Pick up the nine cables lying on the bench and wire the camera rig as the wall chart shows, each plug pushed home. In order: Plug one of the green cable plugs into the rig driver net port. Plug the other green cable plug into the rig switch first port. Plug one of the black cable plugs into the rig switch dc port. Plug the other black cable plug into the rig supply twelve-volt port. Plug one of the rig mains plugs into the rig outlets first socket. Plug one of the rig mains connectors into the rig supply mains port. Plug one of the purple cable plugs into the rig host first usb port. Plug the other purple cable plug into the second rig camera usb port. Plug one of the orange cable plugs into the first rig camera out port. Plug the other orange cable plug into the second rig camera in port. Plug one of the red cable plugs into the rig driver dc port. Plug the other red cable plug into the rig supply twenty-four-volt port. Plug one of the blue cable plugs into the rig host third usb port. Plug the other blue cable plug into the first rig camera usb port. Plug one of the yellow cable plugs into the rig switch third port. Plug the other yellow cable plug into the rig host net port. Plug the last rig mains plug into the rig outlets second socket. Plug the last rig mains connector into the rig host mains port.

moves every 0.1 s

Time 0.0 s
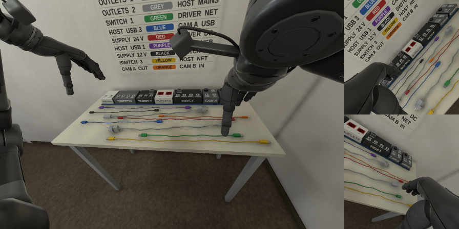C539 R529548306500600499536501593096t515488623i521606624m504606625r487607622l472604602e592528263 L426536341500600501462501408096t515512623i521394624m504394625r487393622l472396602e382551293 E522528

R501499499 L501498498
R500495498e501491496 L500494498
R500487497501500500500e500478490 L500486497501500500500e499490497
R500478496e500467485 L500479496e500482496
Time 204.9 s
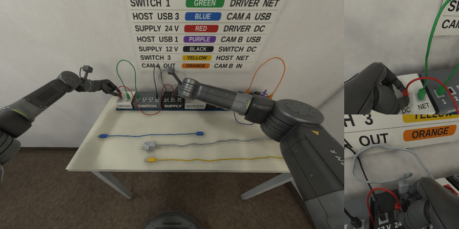C544 R502596387447577535552497585000t515537624i516559625m506544565r490542558l478541552e578559301 L423595389564577507507504400001t515465624i516443626m507456566r490458558l479459552e387560282 E500535

R500502499 L501503499
hold
Rt500506498i501493498l501500501 Lt500493498i501508498r500500501l500500501
Rt500508498i501491498r500501499l501500500 Lt500492498i501509497m500500499r499500500
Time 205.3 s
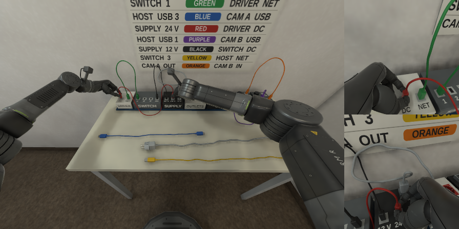C544 R502596387447577535552497585000t515537624i516559625m506544565r490542558l478541553e577559301 L423596389564577508508504400001t516465624i516443626m507456566r490458558l478459553e387561282 E500535

Rt500509497i501490497m500500499r500501498l501501499 L501500499500500501500t500490497i502511496m500500498r500499499l500500499
R501501499t500510497i501489496 Lt500489497i502512496r500499498
Rt500511497i502488496m500501498l500501499 Lt500487496i502512496m500500498l500499498
Rt501512496i502487496 Lt501486495i502513495
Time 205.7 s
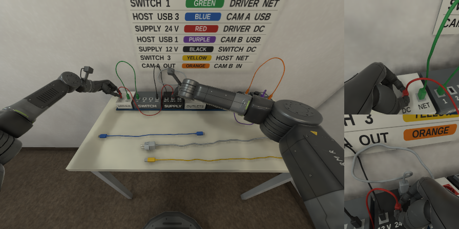C544 R502596387447577535552497585000t515537624i516559625m506545564r490543557l478542551e577559301 L423596389563577508507504400000t516465624i516443626m507456564r490457557l478458551e387561282 E500535

R501502499t501519493i503481493 L501501498t501480493i503520492
R501503499t502524490i504476490 L501503498t502475490i505525489
R501505499i504476489 L501505499500500499500i505526488
R501507499t502524490 L500507499499500499500r500500499
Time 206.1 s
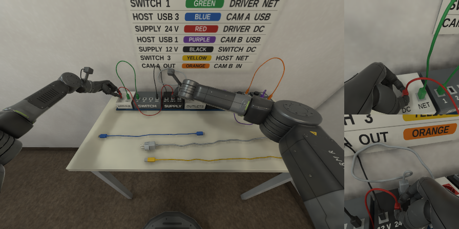C544 R502597387447577536552497585000t515538624i519558626m506545563r490543557l478542551e577559302 L422597389564576508508504400000t516464624i516443626m507456563r490457557l478458551e387561283 E500535

R501509500i502476489 L500509500499500499500
R502510500 L501511499499500499500
R502511500499500500500 L501513500
R502512500 L501513499
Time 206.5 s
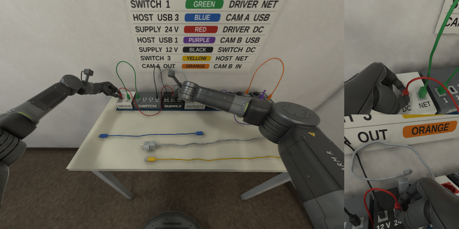C544 R502598388447577536552497585000t515538624i519558626m506545563r490543557l478542551e577561302 L422598390565575508508504400000t517464624i516443626m507456563r490457556l478458551e388563284 E500535

L501510500
R501508500 L501509499
Rt503523490r500501499
hold
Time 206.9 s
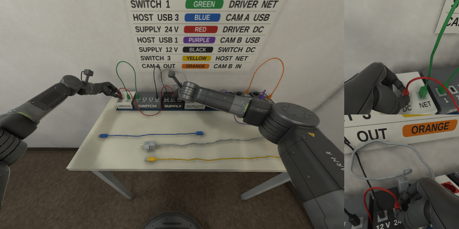C544 R502599388446577536552497585000t516538623i519558626m506545563r490543556l478542551e577561302 L422598390566575508508504400000t517464624i517443626m507456563r490457556l478458551e388564284 E500535

hold
R501505501t501512496i500487495 L501506500t500487496i502513495
R501503501t499500500i500499500r500499500e499497500 L501504500t500499500i500501500
R501501501t500499500i500501500e499496501 L501502500t500501500i500499500
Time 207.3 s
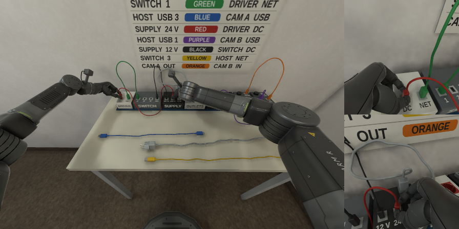C544 R502599388447577535552497585001t516537624i518559626m506545563r490543556l478542551e577561302 L422599390565575508508503400002t517466625i517443626m507456563r490457556l478458551e388563284 E500535

R501499500t500498500e499496500 L501500499t500501500i500498500
R502495499t500499500i500502500 L500494499t500501499i500498499
R504488498t500499500i500503500 L497488498t499501500i499497500
R507484494t500492500i499508500m500499504r500499503l501498502 L493482496t499507499i499491500m500500502r500500503l501502502
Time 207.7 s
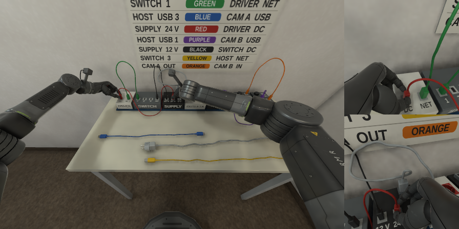C544 R503597387447577535552497585005t515533624i519562626m506545563r490543556l478542551e578559301 L421597389565576507508503400006t517468624i516440626m507456563r490457556l478458551e388562282 E500535

R509477491t500491500i498507500m500498507r500499504l500499503 L490476495t499509500i499491500m500501507r500501504l500501503
R510469490i497505500m500498507l501498506 L490467494t499506500r500502507l501502506
R509462489t500497500m500500506r500499506e511480497 L493462493t499501500m499500503l500500504
R507460484500498500500m500500505l500500503e513478495 L495459487m499500502r500499503l500500502e491481492
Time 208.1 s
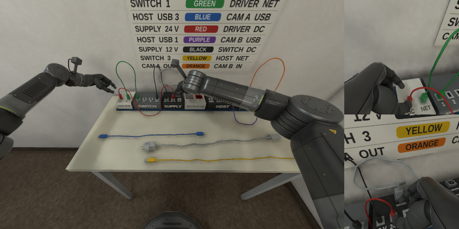C544 R506585383447577535552497585015t515525624i516568626m506543571r490541563l479539557e582554300 L417585387565576508508503400016t516475624i516432626m506456569r490459563l478460556e386558281 E500535

R506462477500495500500m500500502r500499504l500500502e517480493 L496461478m500500502r500500502l500500502e484482483
R504472466500489500500m500500502l500500502e525488489 L497470463m500500502r500500502e474487470
R502484456500484500500r500500501e531495485 L497484450m500500502e467495458
R502493449499480500500r500500501e535500482 L498494440m500500502l500500501e466499449
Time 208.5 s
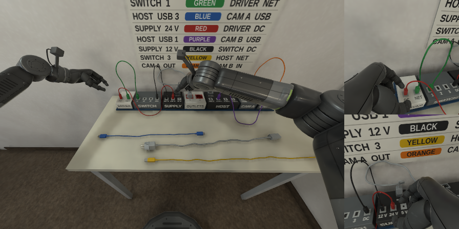C545 R507575369442577527539497592015t515525624i516568626m506543574r490540565l478539559e592548295 L416575372565576508508503400015t515474624i516431626m506457572r490459565l478460558e376552269 E500535

R502495446499479500500e534500480 L500497437m500500502r500501501
R502495445499478501500e534501478 L503498437m500500502
R502495446500479501500e529500479 L504498441
R502496455500482501500 L504497452l501501501
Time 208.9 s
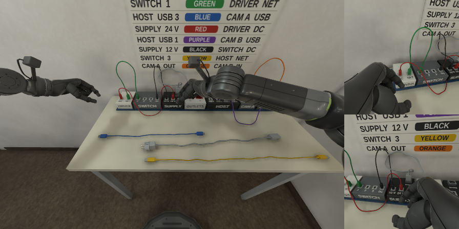C544 R507574349437577510512497599015t515525624i516568626m506543574r490540566l478539559e605548288 L416575349565576508508503400015t515474624i516431626m506457574r490460566l478460559e365553249 E500535

R501498467500486500500 L502497465
R501499483 L501499481
L501500492
hold
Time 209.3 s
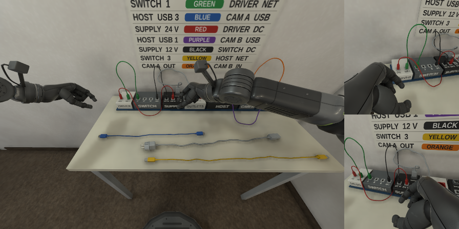C544 R507573342437577504503497600015t515525624i516568626m506543574r490540566l478539559e609549284 L416574343565576508508503400015t515474624i516431626m506457574r490460566l479461560e363553241 E500535

hold
hold
R503500498500499497500t500498500i499502499 L502499498500500503500t500502500i500499500
R506502497500499493500 L503500497499500507500
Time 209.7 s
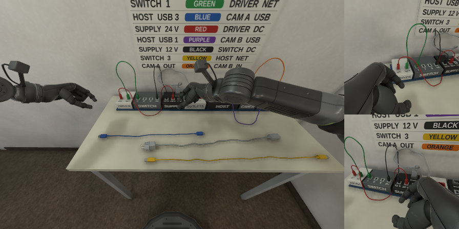C544 R508574342438579504502497600016t515525624i515569625m506543574r490540566l478539559e609548284 L416575342563577507508503400016t515475624i516431626m506457574r490460566l479461560e363553241 E500535

R510504495500499487500 L504503495499501513500
R513505494500500483500 L505505493499501517500
R515506493500499480500 L506505491499501520500i499500500
R516506492500499479500 L506505490499500521500
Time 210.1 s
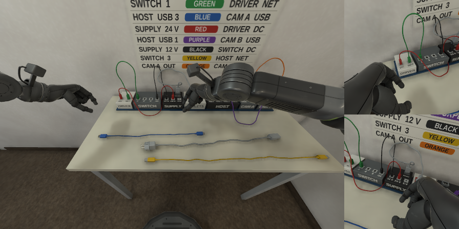C544 R513576340458591503501497600018t515523624i515570625m506543574r490540566l479539559e607544285 L417577340544590505506503400018t515476624i515430626m506457574r490460566l479461560e364552242 E500535

R515506492500499479500 L507505490499500522500
R514506493500499479500e489482505 L507506490499500522500
R514507494500499479500e486482506 L507506490499501522500
R515507495500499479500e486484506 L505506490499501521500
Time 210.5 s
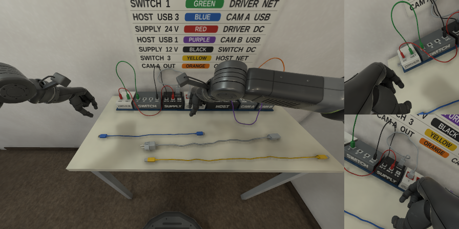C544 R519579338484599503499497600018t515523624i515570625m506543574r490540566l479539559e603538287 L418580336517598504505503400018t515476624i515430626m506457574r490460566l479461560e365551247 E500535

R514508495500499479500e485487507 L505507491499501521500e505495515
R512508495500499479500 L504509493499501521500e506492516
R509509495500499479500 L505509495499501522500e508492520
R507512496500500479500 L505511495498500522500
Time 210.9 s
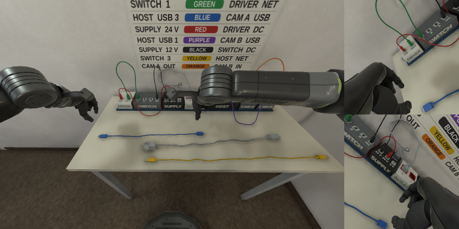C544 R524583336512599502497498600018t515523624i515570625m506543574r490540566l478539559e597533290 L418585334489599503503503400018t515476624i515430626m506457574r490460566l479461560e367548253 E500535

R505513496500500479500 L506511495498500521500
R504512497501499479500 L505511496499500521500
R504512496500499479500 L505511496499501521500
R504513495500499479500 L505512495499501522500
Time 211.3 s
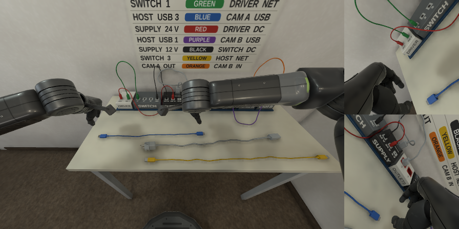C544 R526588335539592503495499600018t515523624i515570625m506543574r490540566l479539559e587530294 L419589332461592501502502400018t515476624i515430626m506457574r490460566l479461560e371548262 E500535

R504514495500499479500 L505512495499501522500
R505514496500499479500e471495509 L505513496499500521500
R505515496500499480500e466491507 L505515496499500521500
R504515497501499481500e463491506 L504517496499500520500
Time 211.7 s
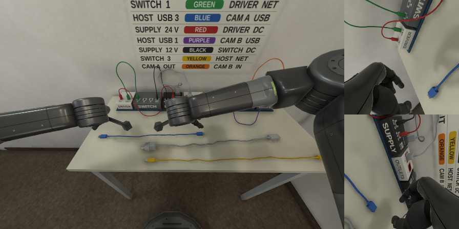C544 R529594334563578503494500600018t515523624i515570625m506543574r490540566l479539559e575529298 L419595331437578500501501400018t515476624i515430626m506457574r490460566l479461560e378548272 E500535

R502523498500499483500e464502508 L503523497499501518500
R501530500500499485500e468513510 L501529498499501515500e517510520
R500529500500500489500 L501528500499500511500
R500522499501500493500 L502521500500500508500
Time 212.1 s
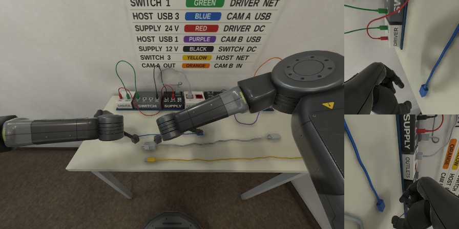C544 R529604334576564504493502600018t515523624i515570625m506543574r490540566l479539559e563531301 L419604330424565500500500400018t515476624i515430626m506457574r490460566l479461560e384551279 E500535

R501513497500500497500 L503512499
hold
hold
L501499499
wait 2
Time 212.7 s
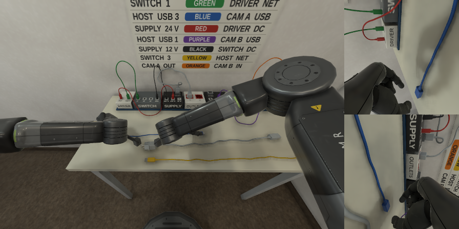C544 R529606333577563504493502600018t515523624i515570625m506543574r490540566l479539559e561533302 L419606331422563500500500400018t515476624i515430626m506457574r490460566l479461560e386552281 E500535

R501502500 L501502499
R501505501500501500500 L501507500500499500500
R501510501 L501512500499498500500
R501512500500501500500 L502514501
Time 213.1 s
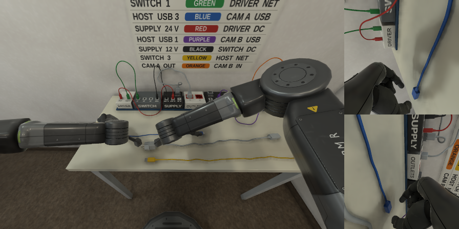C544 R529608334577563503494502600018t515523624i515570625m506543574r490540566l478539559e561535302 L419609331422563499501500400018t515476624i515430626m506457574r490460566l479461560e386554282 E500535

R502513500 L501514500500499500500
R502510500 L501512499
R502508499 L500508498
R501505498 L501506499
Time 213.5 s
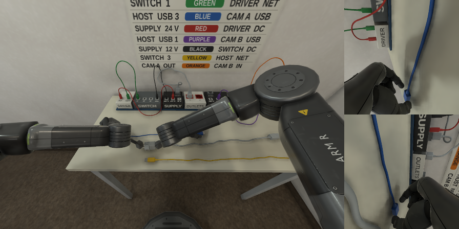C544 R530613334578563503495502600018t515523624i515570625m506543574r490540566l479539559e560538303 L419614331422563498502499400018t515476624i515430626m506457574r490460566l479461560e387557283 E500535

hold
hold
hold
Rt500505500i500496500 Lt501496500i501506500
hold
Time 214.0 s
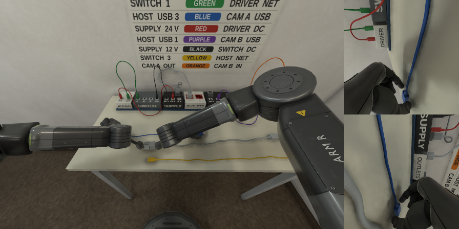C544 R530614334577563503495502600017t515524624i515569625m506543574r490540566l479539559e560539303 L419615331422563498502500400017t514476624i515431626m506457574r490460566l479461560e387557283 E500535

hold
Rt500504500i500496500 L500500498t501496500i501508499
Rt500504500 Lt500496500
Ri500496500 Li501507499
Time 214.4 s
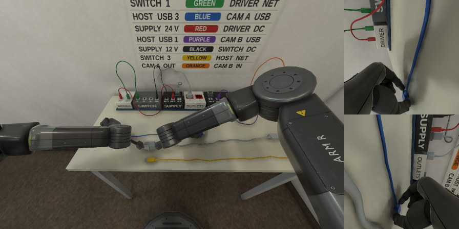C544 R530614334577563503495502600009t515530624i515565625m506543574r490540566l479539559e560539303 L419615331422563498502500400009t515471624i515437626m506457574r490460566l479461560e387557283 E500535

Rt500503500i500496500 Lt501496500i501506500
Rt500504500i500496500 Lt501496500
Ri501496500 Lt500496500i501506500
Rt500501499i500498499 Lt500497499i501505498
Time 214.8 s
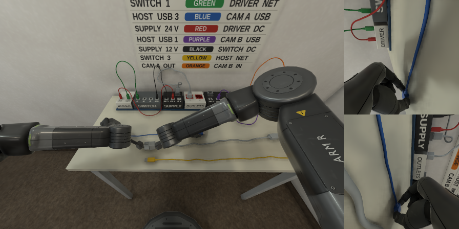C544 R530614334577563503495502600005t515533625i515562626m506543574r490540566l479539559e560539303 L419615331422563499502500400006t515469625i515439627m506457574r490460566l479461560e387557283 E500535

Rt500506498i501493498m500500499r500500499l500500499 Lt501493497i502510496m500500498r500500498l500499498
Rt501511496i502489496m500500497r500500497l501500497 Lt501488496i502515494m500500497r500500497l501500497
Rt501512496i502489496 Ll501500497
Ri502489496m500500497r500500497 Lm500500497r500500497l501500498
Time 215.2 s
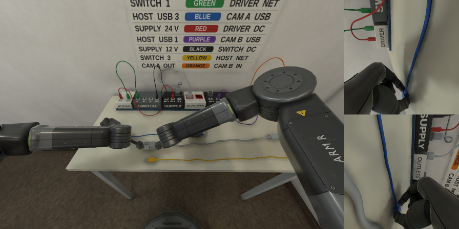C544 R530614334577563503495502600003t515533624i516560625m506544572r490540564l479540557e560539303 L419615331422563499502500400004t515468624i516440626m506457572r490460563l479461557e387557283 E500535

Rt501512497m500500497r500500497l501500498 Lm500500497r500500497l500500498
Rm500500497l500500498 Lm500500497l500500498
Ri501489497m500500497r500500497l500500498 Lm500500497r500500497l500500498
Rm500500497r500500497l500500498
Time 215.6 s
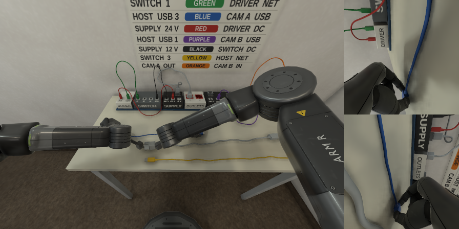C544 R530614334577563503495502600003t515534624i516561625m506544568r490540561l479540555e560539303 L419615331422563499502500400004t515468624i516440626m507456568r490460560l479461554e387557283 E500535

R500496499 L501497498m500500497r500499497l500499498
R500493500t502511496m500500497r500501497l500501498 L501494498
R499487499 L501488499m500500497l500499498
R499482499500501502500e503487497 L502482499500500498500t501493498i501509497m500500497r499499498e498489498
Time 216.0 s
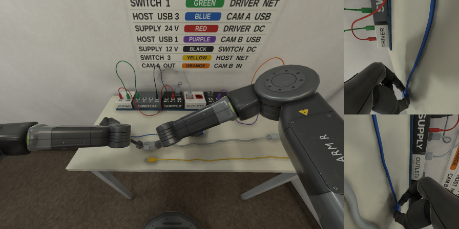C544 R529611334577563503495502600003t515534624i515561625m506544565r490541557l479540552e560537303 L419613331423563498502499400004t515468624i516441625m507456565r490459558l479460552e387556282 E500535

R498478498500501507500m500501498r499501499l500501499 L503476499500500494500t501496499i501506498m500499498r499499499l500499499
R498477498500500512500 L504473499500500489500m500499500r499498500l500499500
R498476498500500516500 L504472500500500484500m500500502r500499501l500500501
R497475498500501519500t501511497r500502499 L505472501500500481500i501505499
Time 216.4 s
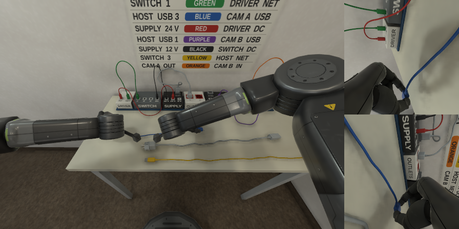C544 R528603334568573503495501600004t516534624i515561625m507545563r490542557l478541551e567531301 L421604331431573498502499400006t515469624i516441625m507455564r490458557l478459552e383552278 E500535

R496474499500501520500 L504473501500500480500
R495474499500501521500 L505474501501500479500
R494475499500500521500e530493489 L506475501501500479500
R493477498499500521500e529495488 L507477501501500479500e488493481
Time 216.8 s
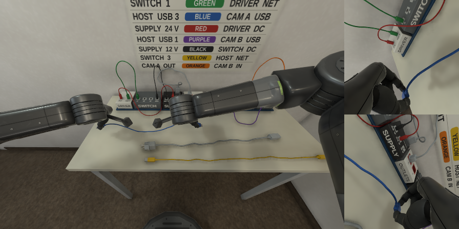C544 R525594333546589502496500600004t516534624i515561625m507545563r490543556l478541551e579528296 L423595332454589499501499400006t515469624i516441626m507456565r490458558l478459552e376549270 E500535

R493478498499500521500e528498489 L508478501500500479500
R493478498499501521500e527501490 L507477500500500479500
R494480497500501521500e526505490 L507479500500501480500
R495480497500501519500e524504490 L506480501501501481500
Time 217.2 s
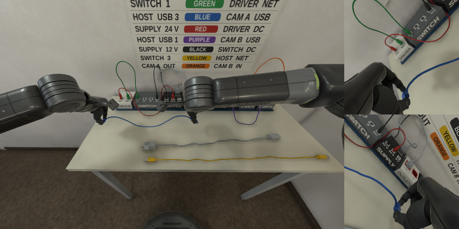C544 R521587333520598501496500600004t516534624i515561625m507545563r490543556l478541551e590528292 L427588332480598499501499400006t515469624i516441626m507456565r490458558l478459552e372548263 E500535

R496484497500500515500e519504492 L506485501501500485500
R497488498500500511500e513502493 L505488500501500489500
R499494499500500507500 L504493499500500494500
R500496499500500503500 L502496499500500497500
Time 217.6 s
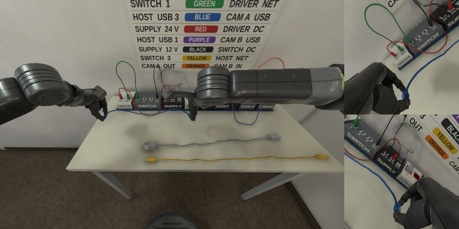C544 R519582333504600501497499600004t516534624i515561625m507545563r490543556l478541551e596529289 L430583333496600500500500400006t515469624i516441626m507456565r490458558l478459552e370548260 E500535

hold
R501499499
hold
hold
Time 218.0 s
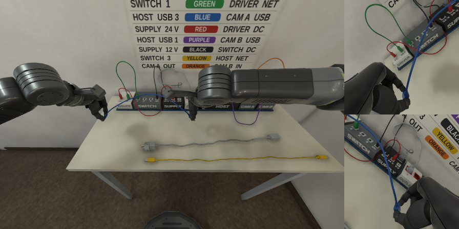C544 R519582333503600501496499600004t516534624i515561625m507545563r490543556l478541551e596529289 L430583333497600500500500400006t515469624i516441626m507456565r490458558l478459552e370548259 E500535

hold
R501500499 L501500499
hold
L501500499
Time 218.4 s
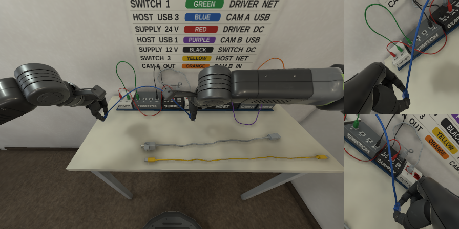C544 R519582333503600501497499600004t516534624i515561625m507545563r490543556l478541551e596530289 L430584333497600500500500400006t515469624i516441626m507456565r490458558l478459552e370548259 E500535

hold
hold
hold
hold
B500497500
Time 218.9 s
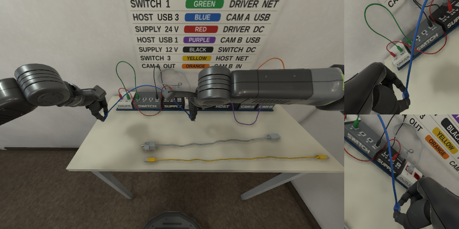C544 R519582333503600501497499600004t516534624i515561625m507545563r490543556l478541551e596530289 L430584333497600500500500400006t515469624i516441626m507456565r490458558l478459552e370548259 E500535

B500490500
B500479501
B500467501
B500456501
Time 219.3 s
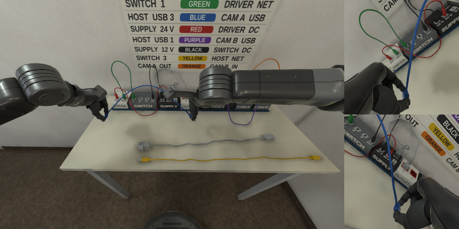C544 R520582333504600501497499600004t516534624i515561625m507545563r490543556l478541551e596530289 L431584333497600500500500400006t515469624i516441626m507456565r490458558l478459552e369548260 E500535

B499446500
B499439501
B499434501
B500431501
